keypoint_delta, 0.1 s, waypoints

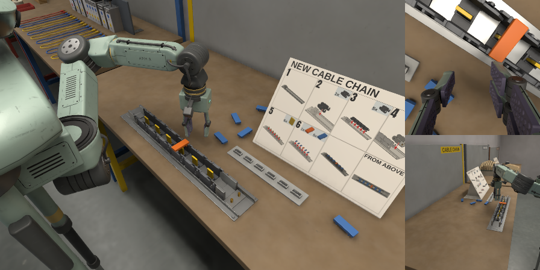R -36 556 634, 0 100 0, -96 0 27, 46. Base. Camera 643, -2 67 74, 100 4 0

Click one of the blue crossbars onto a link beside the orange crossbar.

R556503528506499541499500462 B500500500
